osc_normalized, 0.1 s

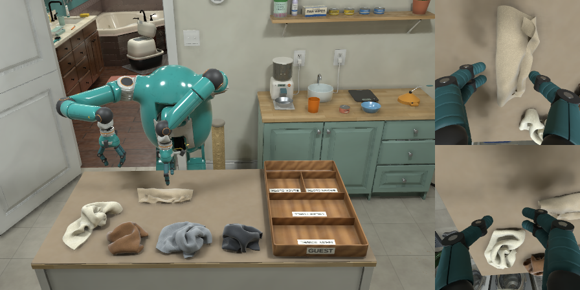R 467 -237 953, 0 0 -100, 8 100 0, 47, tips 0 -33 146, 12 31 147, -12 32 147. L 504 13 896, 5 0 -100, 100 2 5, 69, tips 0 44 146, 12 -43 147, -12 -43 146. Base. Camera 1991 280 1878, -87 -3 -48, -1 100 -3

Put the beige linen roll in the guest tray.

[0.000, 0.000, 0.000, 0.000, 0.000, 0.000, 0.25, 0.000, 0.000, 0.000, 0.000, 0.000, 0.000, 0.000, 0.000, 0.000, 0.003, -0.038, -0.039, 0.000, -0.024, -0.001, -0.12, 0.000, 0.000, 0.000, 0.000, -0.006, 0.000, 0.000, 0.000, 0.000, 0.000, 0.000, 0.000]
